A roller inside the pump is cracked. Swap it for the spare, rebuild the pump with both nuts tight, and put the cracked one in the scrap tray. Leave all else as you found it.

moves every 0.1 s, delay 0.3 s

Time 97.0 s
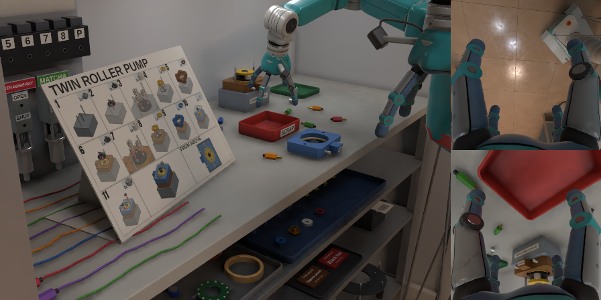C522 R531596604495596529419479554126t500427623i573500623m500572623r428500623e592528628 L567555409501600500482500598126t500573623i573500623m500427623r427500623e615529363

hold
hold
hold
R501488501496500499500
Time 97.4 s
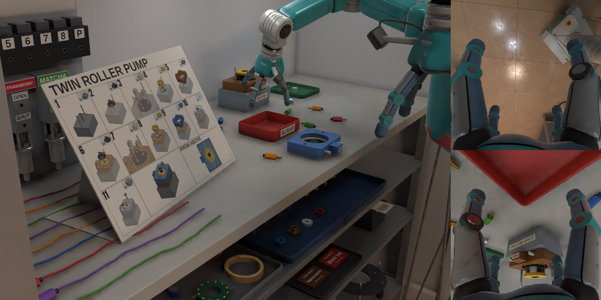C522 R529597609493593535419475552126t500427623i573500623m500572623r428500623e591529628 L567555409501600500482500598126t500573623i573500623m500427623r427500623e615529363

R500475503493501499500
R498464509492501499500
R496458517492500498500
R492461528491500498500
R489468538491500499500
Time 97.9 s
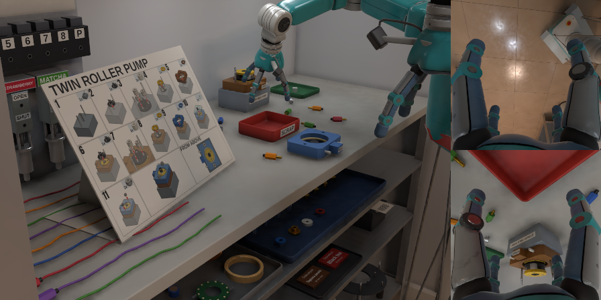C522 R529591609495596529419479554126t500427623i573500623m500572623r428500623e594527629 L567555409501600500482500598126t500573623i573500623m500427623r427500623e615529363

R487479546492500499500
R486489549492501499500
R486500548492501498500
R487507545493500498500
